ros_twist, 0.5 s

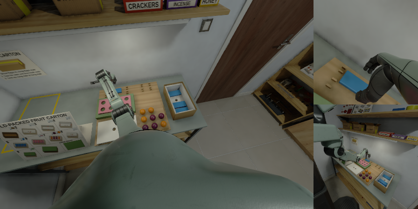R 826 251 98, 1 -1 -100, 100 1 1, 74, tips 20 9 149, 31 102 150, 8 103 150, -13 48 80. Base. Head -12 57. Camera 99 -13 812, 53 -11 -84, -20 -98 0

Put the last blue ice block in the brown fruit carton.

twist: {linear: {x: 0.006, y: 0.004, z: -0.109}, angular: {x: 0.00, y: 0.00, z: 0.00}}
gripper: {position: 0.074}
thumb: {thumb_x: 0.000, thumb_y: 0.000, thumb_z: 0.000}
index: {index_x: 0.000, index_y: 0.000, index_z: 0.000}
middle: {middle_x: 0.000, middle_y: 0.000, middle_z: 0.000}
ring: {ring_x: 0.000, ring_y: 0.000, ring_z: 0.000}
cmd_vel: {linear: {x: 0.000, y: 0.000}, angular: {z: 0.000}}
head: {pan: 0.00, tilt: 0.00}
